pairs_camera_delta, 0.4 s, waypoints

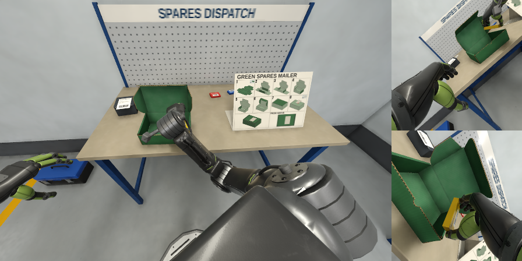R -69 -43 593, 27 28 92, -39 -85 37, 76, tips 16 3 125, 21 96 125, 4 93 126, -13 90 122, -27 91 108. L -416 142 397, 8 34 94, -16 93 -32, 80, tips 15 1 124, 21 -94 125, 4 -94 126, -13 -95 122, -27 -96 107. Base. Head -35 45. Camera 532, 0 -71 -71

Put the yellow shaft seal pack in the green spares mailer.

R: position x=-39 y=+5 z=+57 rotation rx=-6.9 ry=+4.5 rz=+0.8 grip=-15 thumb thumb_x=+3 thumb_y=+40 thumb_z=-6 index index_x=-2 index_y=-30 index_z=+0 middle middle_x=+1 middle_y=-13 middle_z=-1 ring ring_x=+0 ring_y=+0 ring_z=+0 little little_x=+0 little_y=+0 little_z=+0 | L: position x=+0 y=+0 z=+0 grip=-1 thumb thumb_x=+0 thumb_y=+0 thumb_z=+0 index index_x=+0 index_y=+0 index_z=+0 middle middle_x=+0 middle_y=+0 middle_z=+0 ring ring_x=+0 ring_y=+0 ring_z=+0 little little_x=+0 little_y=+0 little_z=+0 | base forward=+0 left=+0 turn_left=+0.0 | head pan=+0.1 tilt=+0.0
